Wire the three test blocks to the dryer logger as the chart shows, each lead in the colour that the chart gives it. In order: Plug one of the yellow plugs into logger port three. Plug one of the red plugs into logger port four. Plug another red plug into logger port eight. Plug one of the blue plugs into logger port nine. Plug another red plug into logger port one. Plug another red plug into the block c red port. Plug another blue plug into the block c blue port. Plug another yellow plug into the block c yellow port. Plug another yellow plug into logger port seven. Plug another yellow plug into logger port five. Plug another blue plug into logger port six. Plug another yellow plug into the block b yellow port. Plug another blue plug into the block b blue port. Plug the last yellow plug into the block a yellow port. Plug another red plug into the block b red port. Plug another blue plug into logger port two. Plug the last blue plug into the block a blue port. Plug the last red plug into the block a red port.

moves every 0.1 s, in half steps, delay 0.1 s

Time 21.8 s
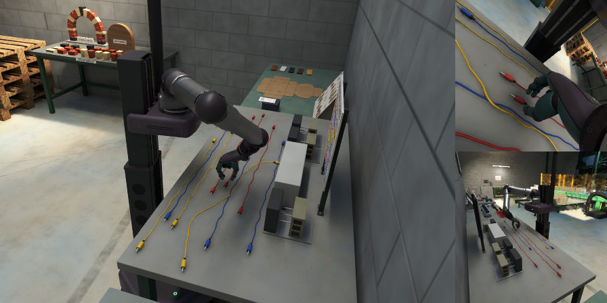C530 R512703543500600500404500529025t515527624i523566625m506567625r490540566l479539560e494599484

hold
R497514501
R496526501498500499500
R496534501
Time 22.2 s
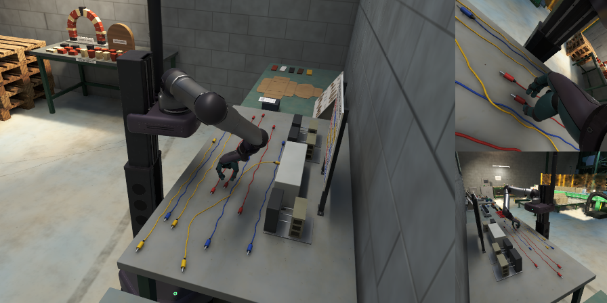C530 R512705543500600500404500529025t515527624i523566625m506567625r490540566l479539560e495601484

R497532501
R497526501
R497518501
hold
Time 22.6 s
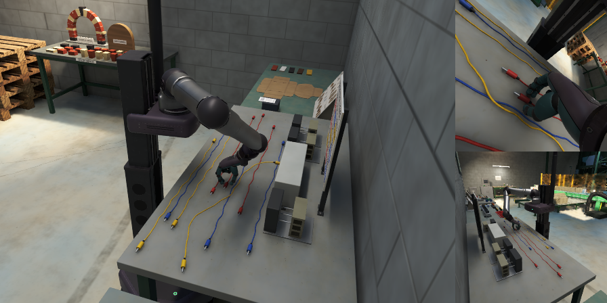C530 R512710543500600499404500529025t515527624i523566625m506567625r490540566l479539560e496604485

hold
hold
Rt500505500i500496500m500495500
hold
Ri500495500m500495500
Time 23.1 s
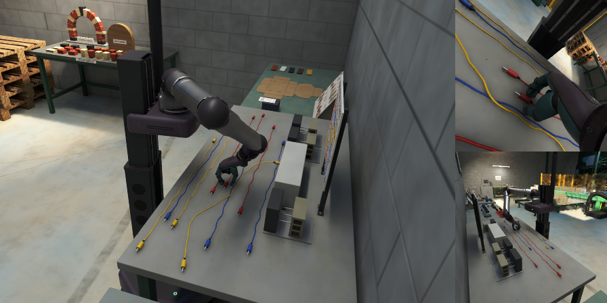C530 R512710542500600499404500529023t515527624i523565625m506564625r490540566l479539560e496604485

R497502501t500505500i500495500m500495500
Rt500505500i500495500m500495500
Rt500506500i500495500m500495500
Rt500507500i500495500m500495500
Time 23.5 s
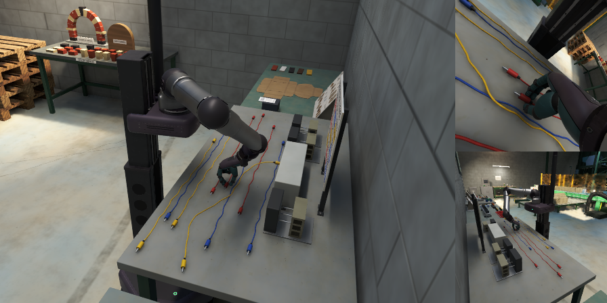C530 R512710542500600499404501529014t515530625i523559625m506558625r490540566l479539560e496604485

Rt500503499i500499500m500495500
Rm500495500
Rt500509498i499496499m500499499l500500499
Rt501516496i499493498m500497498r500500498l501501498
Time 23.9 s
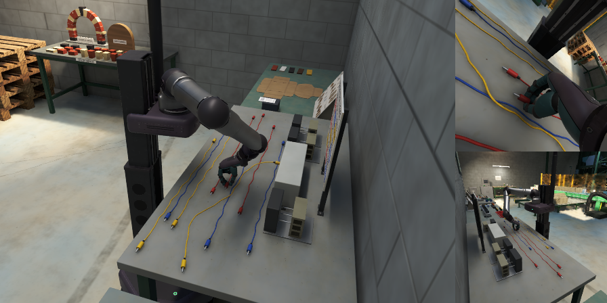C530 R512710543500600499404501529011t515530625i524558626m506553626r490540566l478539560e496604485

Rt502523493i498490496m500495496r500500497l501500497
R497500501m499493496r500500497l501501497
R497492501m499492496r500500497
R496480501t502521493r500500497l501500498
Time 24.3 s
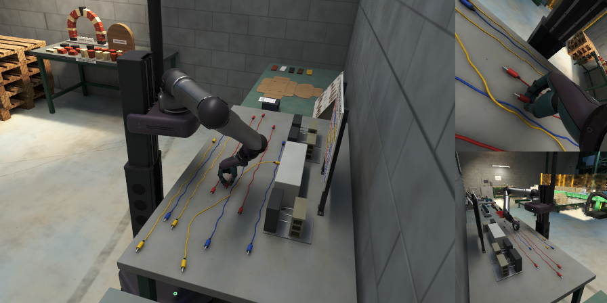C530 R512710542500600499404500529008t515533625i523557625m506554625r490540563l479539557e496604485

R497468501r500500497l500500498
R499460502500496500500
R502456505500488500500r500500497l500500498
R507454511500476500500e517476512
